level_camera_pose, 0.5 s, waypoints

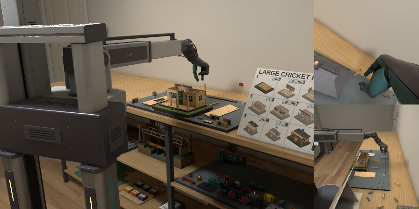R 228 428 2021, 0 100 -1, 84 1 54, 5, tips 15 31 122, 15 64 123, 7 36 86, -8 32 78, -18 32 70. Base. Camera 550, -1 27 96, 100 5 0
R557607755500600499584501554005t500500500i500500500m500500500r500500500l500500500 B500500500

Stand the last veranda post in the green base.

R563611763500600500573500568005l501500500 B500501500
